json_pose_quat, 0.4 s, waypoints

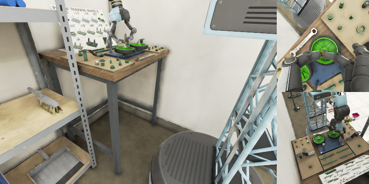R 601 -91 890, -27 3 -96, 73 66 -18, 10, tips 0 -18 158, 30 101 174, 0 15 160, -30 100 173. Base. Camera 146 586 1012, 40 -78 -49, -88 -48 3
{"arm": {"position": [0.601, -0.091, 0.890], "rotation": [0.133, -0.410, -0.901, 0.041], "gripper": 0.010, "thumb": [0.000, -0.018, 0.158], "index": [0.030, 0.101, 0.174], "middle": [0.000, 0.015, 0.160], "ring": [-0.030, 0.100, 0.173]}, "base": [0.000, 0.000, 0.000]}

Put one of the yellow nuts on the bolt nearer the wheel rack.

{"arm": {"position": [0.600, -0.091, 0.891], "rotation": [0.132, -0.410, -0.901, 0.042], "gripper": 0.014, "thumb": [0.000, -0.021, 0.158], "middle": [0.000, 0.017, 0.160], "ring": [-0.030, 0.101, 0.173]}}
